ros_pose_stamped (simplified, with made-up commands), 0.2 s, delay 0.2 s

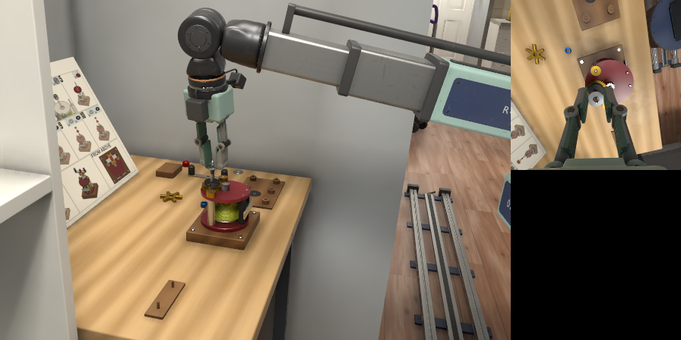R 709 -21 143, -7 -13 -99, -92 39 1, 23. Base. Camera 557 847 466, 8 -93 -36, -99 -10 4
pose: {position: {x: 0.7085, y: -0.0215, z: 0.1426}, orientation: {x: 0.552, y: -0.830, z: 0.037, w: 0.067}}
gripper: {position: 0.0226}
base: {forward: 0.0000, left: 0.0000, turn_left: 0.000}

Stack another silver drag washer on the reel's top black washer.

pose: {position: {x: 0.7085, y: -0.0222, z: 0.1368}, orientation: {x: 0.552, y: -0.830, z: 0.037, w: 0.067}}
gripper: {position: 0.0208}
base: {forward: 0.0000, left: 0.0001, turn_left: 0.000}
